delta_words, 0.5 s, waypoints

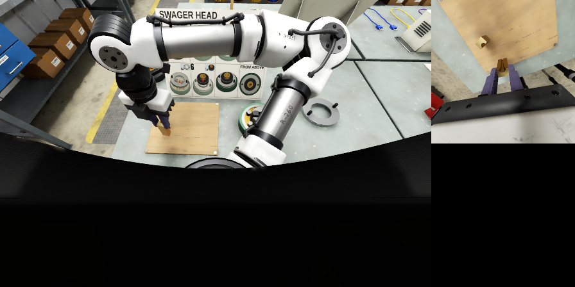R -166 362 254, 0 100 0, 97 0 -23, 23. Base. Head 0 63. Camera 485, 0 89 45, 100 0 0

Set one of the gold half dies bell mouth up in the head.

R right 140 up 12 away 36 cw 33 close 23 B500500500
